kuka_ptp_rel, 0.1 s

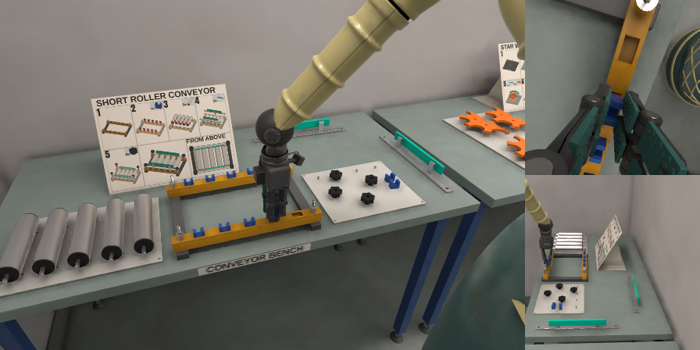R joints 134 4 30 108 -40 -39 -26, 679 3 79, 0 0 -100, -98 19 0, 15. Torso joints 605. Base. Camera 67 340 659, 74 -37 -56, -45 -89 -2

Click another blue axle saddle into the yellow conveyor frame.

PTP_REL {A1 -0.27, A2 -0.18, A3 -0.17, A4 -0.02, A5 -0.11, A6 0.35, A7 0.09}
GRIP(0.4)
